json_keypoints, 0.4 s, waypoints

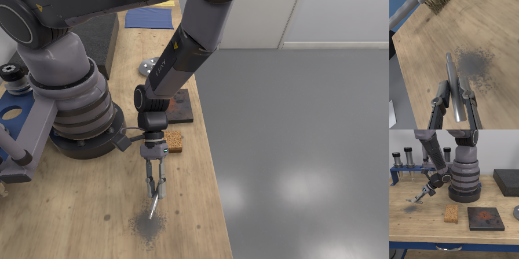R 195 -244 978, -1 -73 -69, -89 32 -33, 13. Camera 222 -444 1430, 14 62 -77, 99 -13 7
{"arm": {"points": [195.7, -156.9, 1060.9, 209.1, -249.3, 983.7, 180.2, -238.9, 973.1]}}

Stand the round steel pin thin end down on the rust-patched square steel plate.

{"arm": {"points": [221.6, -118.1, 1077.6, 227.5, -212.9, 1003.5, 218.9, -200.7, 989.9]}}
